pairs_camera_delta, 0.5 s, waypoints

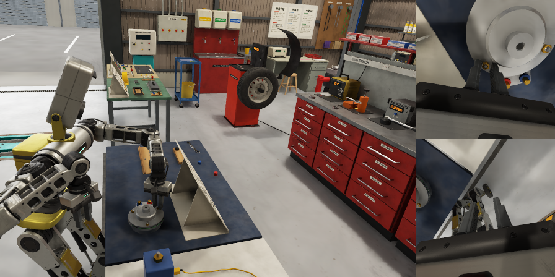R -399 264 950, -6 91 41, -39 35 -85, 29. L -220 294 1299, -6 91 41, -97 -16 21, 18. Base. Camera 886, 6 -91 -41

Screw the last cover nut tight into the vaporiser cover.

R: position x=+0 y=+0 z=+0 | L: position x=+0 y=+1 z=+1 rotation rx=-0.9 ry=+13.1 rz=+5.9 grip=-9 | base forward=+0 left=+0 turn_left=+0.0
